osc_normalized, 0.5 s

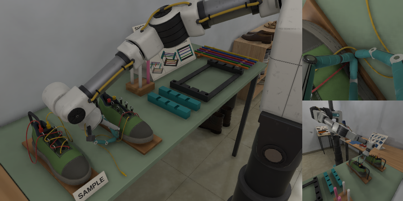R 503 25 823, -9 -57 -82, 92 26 -29, 1, tips 0 -2 198, 10 6 199, -5 5 199. Camera -10 487 1419, 51 -67 -54, -80 -61 1

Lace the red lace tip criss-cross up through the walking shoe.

[0.000, 0.001, 0.000, 0.000, 0.000, 0.000, 1.00, 0.000, -0.026, 0.014, 0.000, 0.000, 0.000, -0.005, -0.019, -0.003]
